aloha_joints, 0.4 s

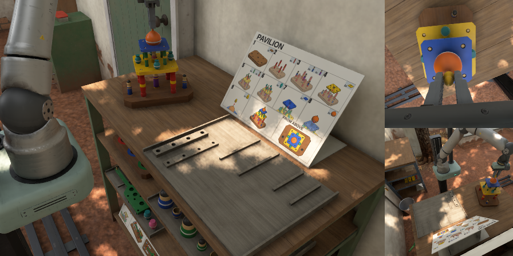R joints -49 32 -28 77 15 75 42, 532 297 1147, -1 0 -100, -36 -93 0, 17. Torso joints 572. Base. Camera -2 -743 1533, 46 67 -59, 83 -56 0
[-0.857, 0.553, -0.488, 1.343, 0.260, 1.313, 0.730, 0.15, 0.572, 0.000, 0.000, 0.000]

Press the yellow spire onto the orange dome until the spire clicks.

[-0.856, 0.557, -0.486, 1.338, 0.262, 1.313, 0.731, 0.00, 0.572, 0.000, 0.000, 0.000]
